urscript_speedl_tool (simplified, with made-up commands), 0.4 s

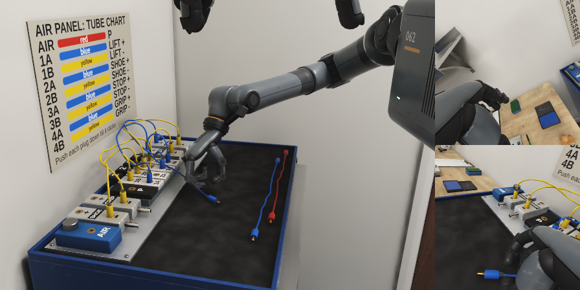R -22 424 848, 24 91 -33, -91 10 -40, 6, tips 18 31 107, 25 62 109, 6 44 75, -13 40 67. L 42 11 320, 0 100 0, 100 0 -1, 96, tips 17 13 122, 29 -106 123, 6 -107 125, -18 -107 121. Base. Camera 453, 0 35 94, 100 0 0

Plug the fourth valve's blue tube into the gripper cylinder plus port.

right: speedl(in_tool([0.019, 0.009, 0.051, 0.05, 0.00, -0.18]), a=5)
right: rq_move(238)
right: set_thumb([0.000, 0.000, 0.000])
right: set_index([0.000, 0.000, 0.000])
right: set_middle([0.000, 0.000, 0.000])
right: set_ring([0.000, 0.000, 0.000])
left: speedl(in_tool([0.000, 0.000, 0.000, 0.00, 0.00, 0.00]), a=5)
left: rq_move(0)
left: set_thumb([0.000, 0.000, 0.000])
left: set_index([0.000, 0.000, 0.000])
left: set_middle([0.000, 0.000, 0.000])
left: set_ring([0.000, 0.000, 0.000])
set_base([0.000, 0.000, 0.000])
